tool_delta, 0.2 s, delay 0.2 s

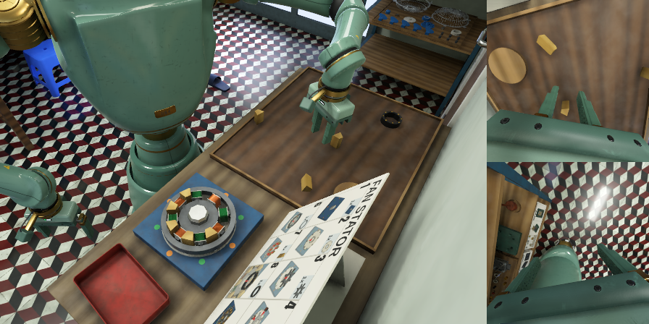R -467 804 442, 0 100 0, -100 0 1, 108. L 202 569 595, -1 100 0, -46 0 89, 36. Base. Camera 1491, 1 75 66, 100 -1 0

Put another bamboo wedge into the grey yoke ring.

R500500500 L433505503500500502500 B500500500
